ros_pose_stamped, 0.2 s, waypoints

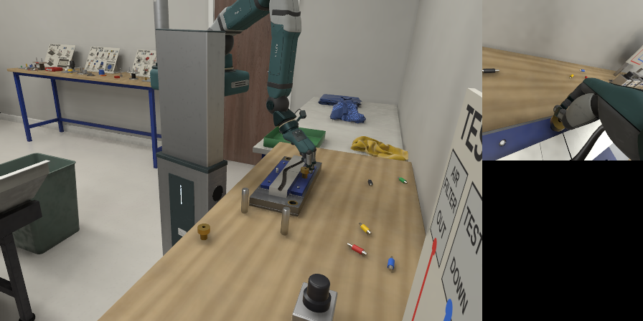R -11 -444 76, 22 -15 -96, -52 -85 1, 0, tips 25 50 117, 16 56 126, 7 45 63. Base. Camera -974 -834 490, 77 53 -36, 58 -82 4
pose: {position: {x: -0.0112, y: -0.4442, z: 0.0757}, orientation: {x: 0.954, y: -0.270, z: 0.127, w: 0.043}}
gripper: {position: 0.0000}
thumb: {thumb_x: 0.0250, thumb_y: 0.0505, thumb_z: 0.1166}
index: {index_x: 0.0159, index_y: 0.0563, index_z: 0.1261}
middle: {middle_x: 0.0067, middle_y: 0.0446, middle_z: 0.0632}
base: {forward: 0.0000, left: 0.0000, turn_left: 0.000}

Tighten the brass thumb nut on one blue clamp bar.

pose: {position: {x: -0.0106, y: -0.4396, z: 0.0731}, orientation: {x: 0.954, y: -0.269, z: 0.125, w: 0.039}}
gripper: {position: 0.0001}
thumb: {thumb_x: 0.0210, thumb_y: 0.0665, thumb_z: 0.1086}
index: {index_x: 0.0229, index_y: 0.0243, index_z: 0.1071}
middle: {middle_x: 0.0067, middle_y: 0.0446, middle_z: 0.0642}
